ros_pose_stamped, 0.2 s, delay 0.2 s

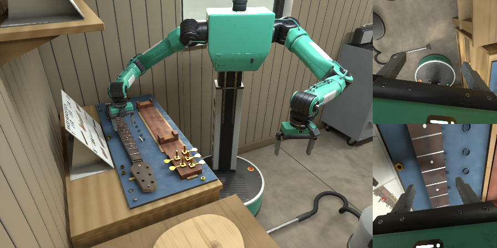R 330 -601 91, 0 0 -100, -42 91 0, 80. L 702 130 197, 0 0 -100, 0 -100 0, 110. Base. Camera 1524 -257 833, -85 -1 -52, 0 100 -2
right_pose: {position: {x: 0.3304, y: -0.6013, z: 0.0909}, orientation: {x: -0.214, y: 0.977, z: 0.002, w: 0.001}}
right_gripper: {position: 0.0802}
left_pose: {position: {x: 0.7017, y: 0.1305, z: 0.1973}, orientation: {x: -1.000, y: -0.001, z: 0.001, w: 0.000}}
left_gripper: {position: 0.1100}
base: {forward: 0.0000, left: 0.0000, turn_left: 0.000}

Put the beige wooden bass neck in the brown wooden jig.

right_pose: {position: {x: 0.3322, y: -0.6012, z: 0.0609}, orientation: {x: -0.213, y: 0.977, z: 0.001, w: 0.002}}
left_pose: {position: {x: 0.7019, y: 0.1303, z: 0.1971}, orientation: {x: -1.000, y: -0.001, z: 0.001, w: 0.000}}
